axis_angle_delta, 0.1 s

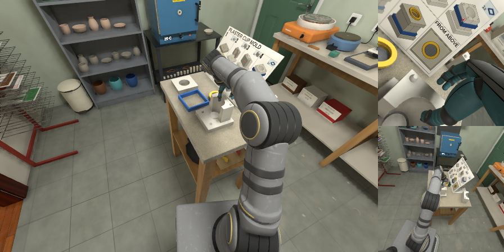R 563 -59 127, 0 5 -100, 33 -94 -5, 49, tips 12 9 104, 18 70 105, 3 70 105. Base. Head -5 49. Camera 18 152 580, 65 -5 -76, -8 -100 0

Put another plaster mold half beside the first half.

position: -0.2 -2.6 4.7; rotation: -0.34 0.02 -0.94 1.6; gripper: 4.9; thumb: 0.0 0.0 0.0; index: 0.0 0.0 0.0; middle: 0.0 0.1 0.0
base: 0.0 0.0 0.0
head: -0.1 0.0
